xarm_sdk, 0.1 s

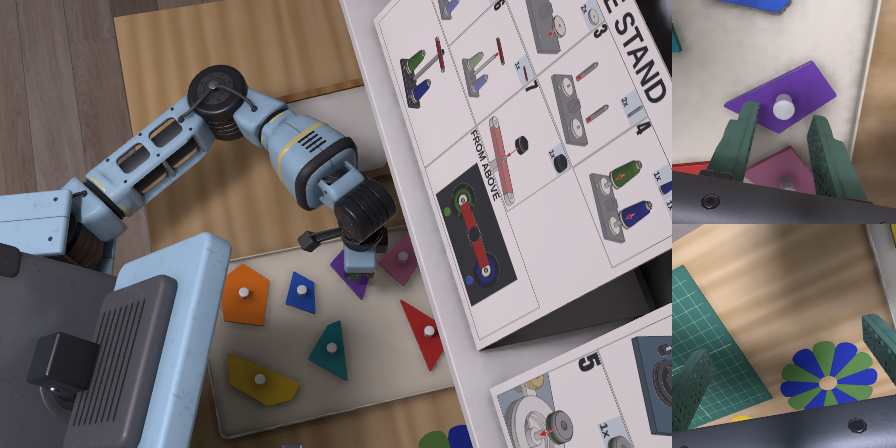R 461 -166 286, 0 0 -100, 0 100 0, 110. L 567 261 54, 0 0 -100, 0 100 0, 37. Base. Camera 453 -277 1399, 6 41 -91, 100 -1 6
right.set_servo_cartesian([461.3, -166.1, 286.2, 179.9, 0.1, -180.0])
right.set_gripper_position(850)
left.set_servo_cartesian([567.1, 260.8, 54.4, -179.9, 0.1, -179.9])
left.set_gripper_position(289)
base.move(0.0, 0.0, 0.0)

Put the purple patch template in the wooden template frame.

right.set_servo_cartesian([461.3, -166.1, 286.1, 179.9, 0.1, -180.0])
left.set_servo_cartesian([567.1, 260.8, 49.9, -179.9, 0.0, -179.9])
